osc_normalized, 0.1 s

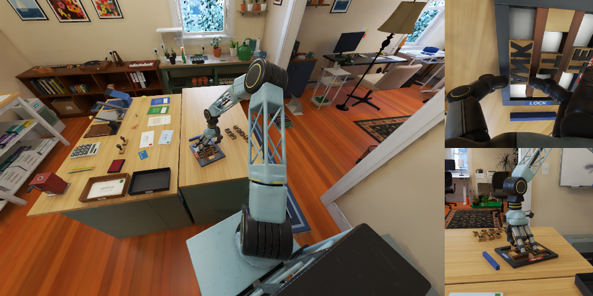R 746 -120 29, 0 6 -100, -5 100 6, 38, tips 0 -32 158, 30 125 157, 0 30 160, -30 124 157. Camera 11 167 846, 60 -31 -74, -45 -89 0

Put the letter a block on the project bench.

[-0.001, 0.001, -0.008, 0.000, 0.000, 0.000, 0.50, 0.000, 0.000, 0.000, 0.000, 0.000, 0.000, 0.000, 0.000, 0.000, 0.000, 0.000, 0.000]
